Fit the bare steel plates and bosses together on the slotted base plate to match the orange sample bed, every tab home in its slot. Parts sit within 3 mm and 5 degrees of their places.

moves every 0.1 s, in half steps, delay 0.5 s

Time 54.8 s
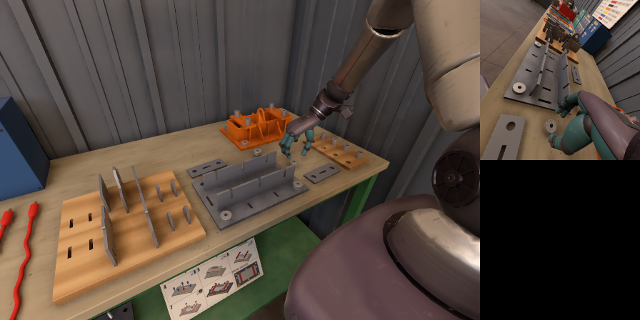C535 R547602405501600499401501484039t515519624i523574625m506574626r490540566l479539560e568484355

R498516499
R497534501t500505500i500495500m500494500
R497544501
R497538501t500505500i500495500m500494500
R498524499t500504500i500495500m500494500
Rt500504500i500495500m500494500
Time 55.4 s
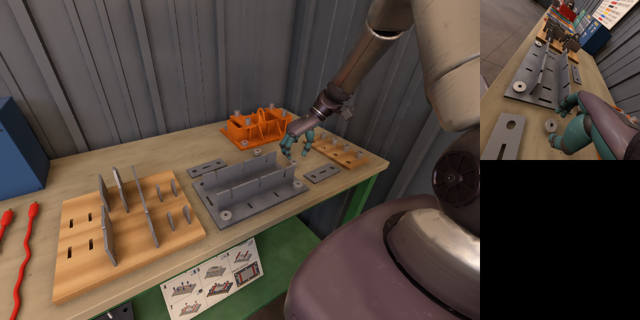C535 R547602406500600500401500483039t515519624i523574625m506574626r490540566l479539560e568485355

Rt500504500i500495500m500494500
Rt500502499i500498499m500498499
Rt501508498i500497499m500497498r500500499l500500498
Rt501514496i499495498m500495497r500500497
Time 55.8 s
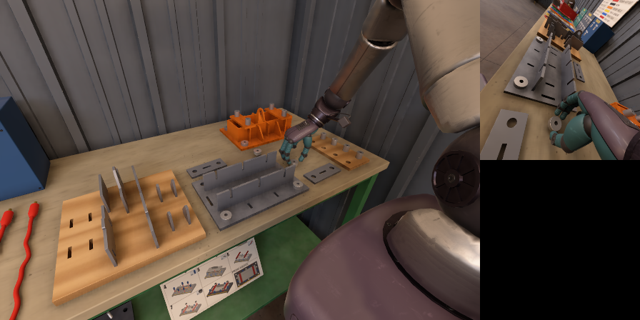C535 R546608406500600499401500483029t515524624i523569625m506568626r490540566l479539560e568490358

Rt501515496i499494498m500494497l501500497
R501496498i499493498m499493497r500500497
R501486498r500500497l501501498
R501470498l501500498e502482489
R497450498500498500500m500494498r500500497l500500498e499470481
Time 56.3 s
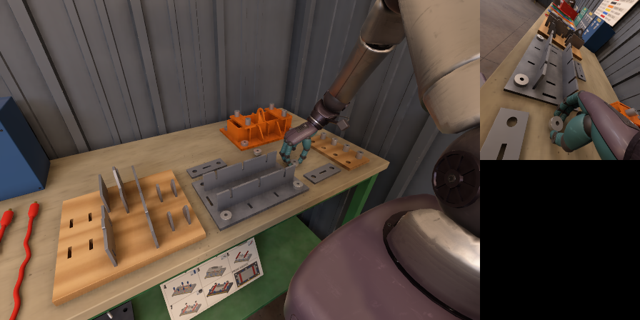C535 R546610406500600500401500483023t515526624i524565625m506563625r490540565l479539559e568491359

R492436498503496499500e495460476
R484426500504492500500r500501497l500500498
R472424500508488502500
R460432502510482503500r500501498l500501498
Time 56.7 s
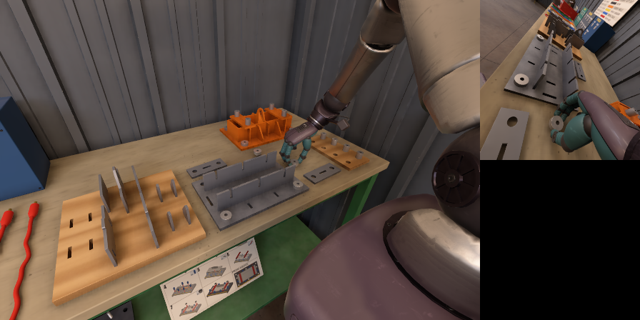C535 R546609406500600500401500484022t515527624i524565625m506563625r490540562l479540556e568490358

R448444502514478504500
R439458502516472505500
R434470503518470506500t502513497r499501499l500501499
R436488502515470506500
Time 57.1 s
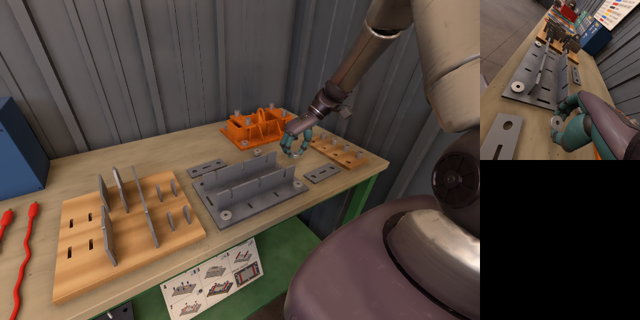C535 R545599406500600501402500481022t515527624i524565625m506563625r490540559l479540554e567484354

R444506505514474508500e492512509
R457526503510480506500r500502499e499524518
R471542502509486505500e499530522
R485558498e484536528
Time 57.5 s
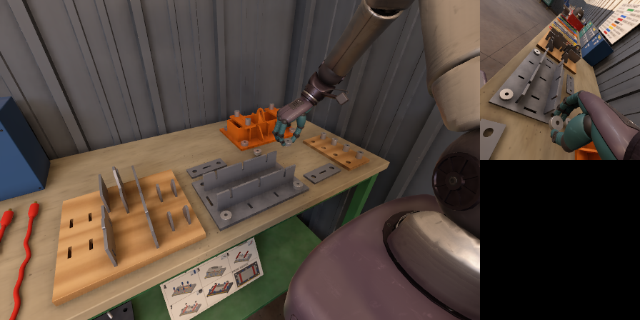C535 R537589407497600509405500469022t515527624i524565625m506563625r490541557l478541552e563477351

R494564499e480540527
R499558497e486536524
R501544498
R501524498
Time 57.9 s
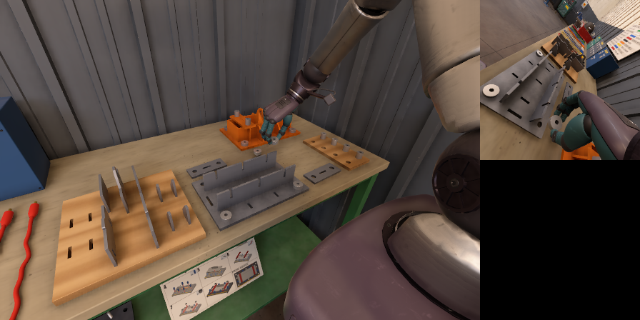C535 R526589409492598516411500454021t515528624i524566625m506562625r490542556l478542551e561479352

hold
hold
hold
hold
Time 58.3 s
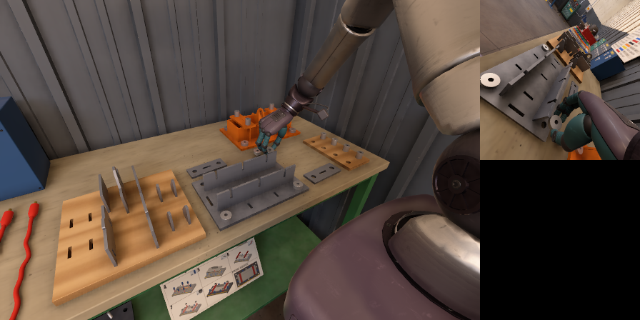C535 R524600409490598518413500451021t515528624i524566625m506562625r490543555l478542551e559485356

Rt501513497i498492498m500496499
R499498497
hold
hold
R498498499
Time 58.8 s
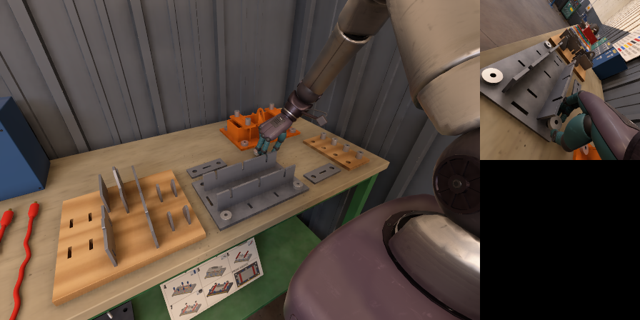C535 R524603409490598518413500451021t515528624i524566625m506562625r490543555l478542551e559487358

R498498503
R498500503
R499504502
R498506499
R499508497
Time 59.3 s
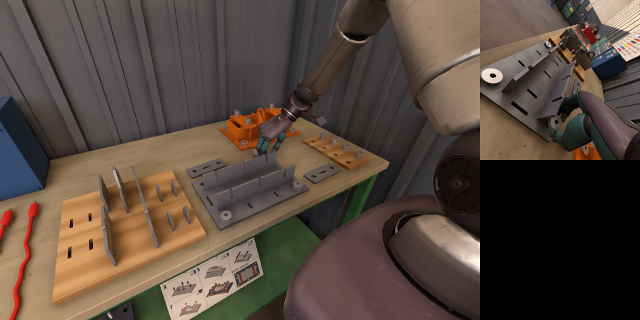C535 R524603409490598518413500451021t515528624i523566625m506562625r490543555l478542551e559487357

R501510498
R501512498
R501510498
R501508498
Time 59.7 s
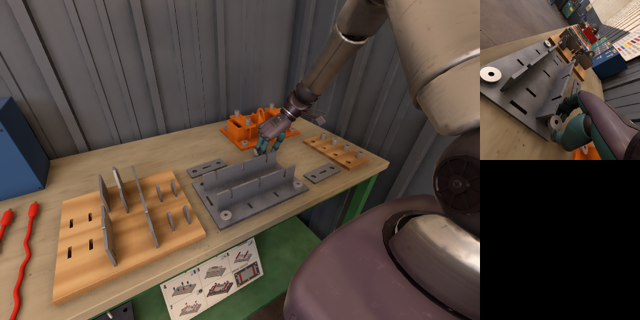C535 R523604409490598518413500451021t515528624i523566625m506562625r490543555l478542551e558488358

R501506498
R502504497t500513496
R503502495
R504502493
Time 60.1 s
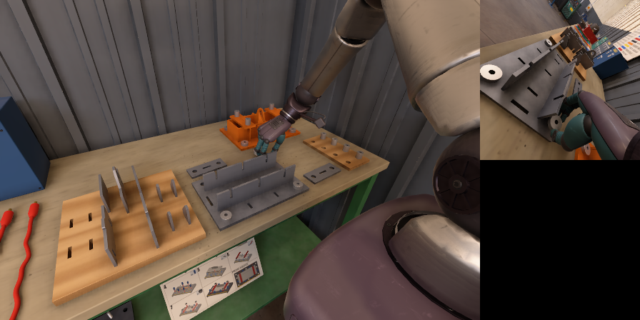C535 R523606409490598518413500451021t515528624i523566625m506562625r490543555l478542551e558489359

R504502493
R504500493498500499500
R503500495493500496500
R501500498486500492500
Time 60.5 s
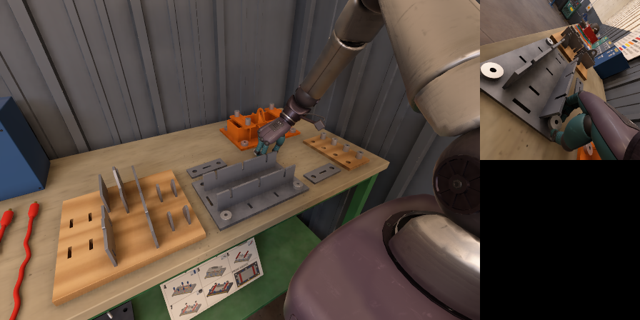C535 R523607409490598518413500451021t515528624i523566625m506562625r490543555l478542551e558490359

R499502502481500489500
R497504505479500488500
R498506508482500487500t503512497i499491497m500494497
R498508508484500488500e461536515
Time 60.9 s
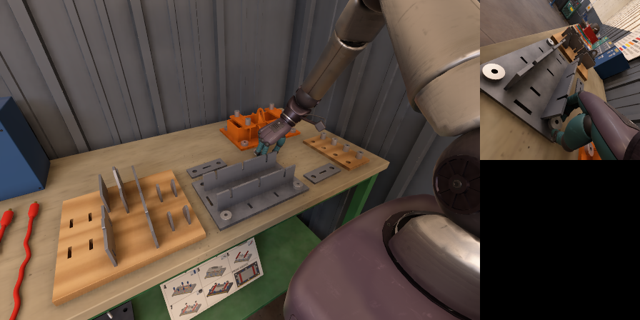C535 R524607408490598518413500451021t514529624i523566625m506563625r490543555l478542551e558490359

R497506505488500493500e466528510
R499504502493500496500
hold
hold
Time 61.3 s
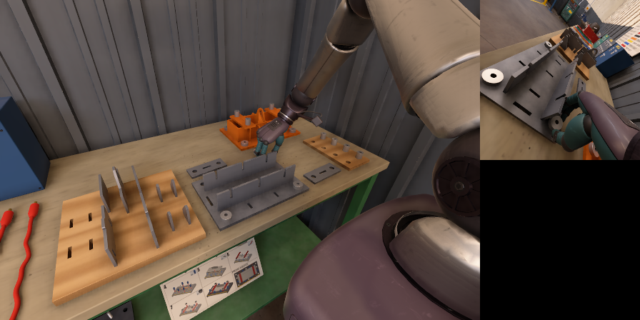C535 R523608409495600508413500451021t513529624i523566625m506563625r490543555l478542551e554493361

hold
Rt501506498i499495499m500498499
Rt500501500i500500501m500499500
R500500500t500498500i500502500m500502500
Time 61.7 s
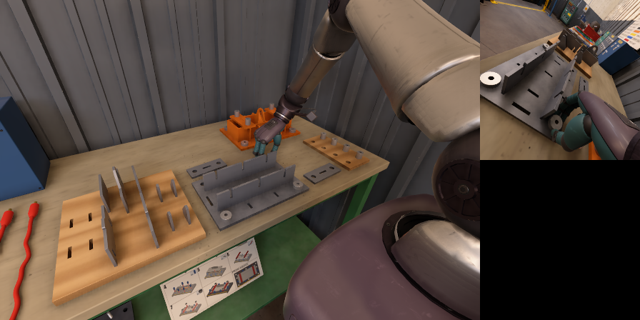C535 R523609409500600500413500451020t514528624i524566625m506563625r490543555l478542551e549497362

R500496500t500496500i500505500m500504500
R500486500t500494500i500506500m500508500r500499502l500499501
R500472500t501498500i500502500m500505500l501498502
R496462507502506501500t501496500i500503500m500506500r500498506l501498505
R490458517502514501500r500499504
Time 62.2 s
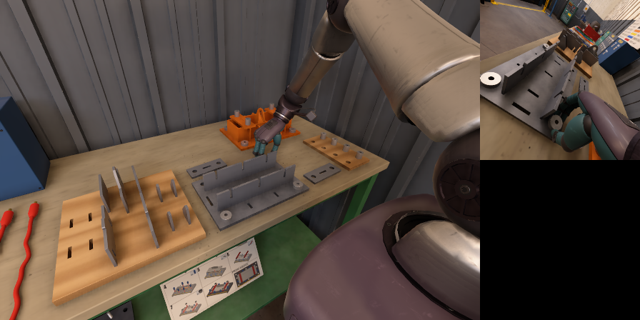C535 R523609410501600499413500451022t514528624i524566625m506563625r490543555l478542551e548498362

R482468531500524500500
R475480543500530500500r500500502l500500502
R474494549500536500500
R474500549500536500500r500500502l500500502
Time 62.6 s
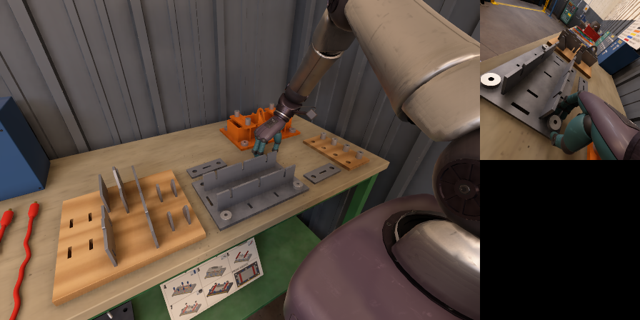C535 R523607410501600500413500451033t514523624i524572625m506570625r490542557l478540552e548496362

R479502541500532500500r500500502
R484500532502524501500r500500502l501500502e501514505
R492500518502514501500
R496500507r500499501
